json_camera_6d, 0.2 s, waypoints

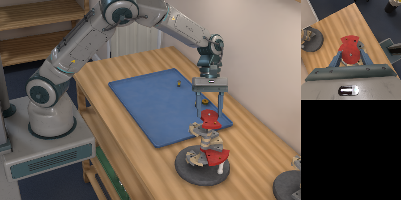R 194 45 1354, 0 100 7, -100 0 -6, 58. Base. Camera 1024, 3 -83 -56
{"arm": {"position": [0.194, 0.045, 1.354], "rotation": [0.062, 0.071, -0.996, -0.998, 0.000, -0.062], "gripper": 0.058}, "base": [0.000, 0.000, 0.000]}

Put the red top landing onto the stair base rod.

{"arm": {"position": [0.194, 0.049, 1.357], "rotation": [0.061, 0.071, -0.996, -0.998, 0.000, -0.061], "gripper": 0.048}, "base": [0.000, 0.000, 0.000]}
